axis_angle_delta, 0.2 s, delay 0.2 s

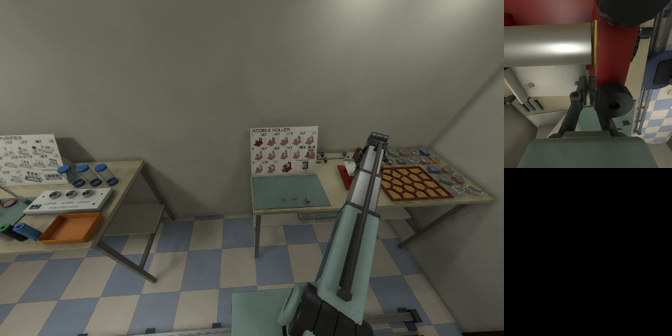R 671 -476 100, 1 0 -100, -98 17 -1, 3. Base. Camera 37 165 791, 72 -5 -69, -6 -100 0

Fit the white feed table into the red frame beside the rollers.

position: 0.0 0.0 0.0; rotation: -0.37 -0.93 -0.03 0.1; gripper: 1.8
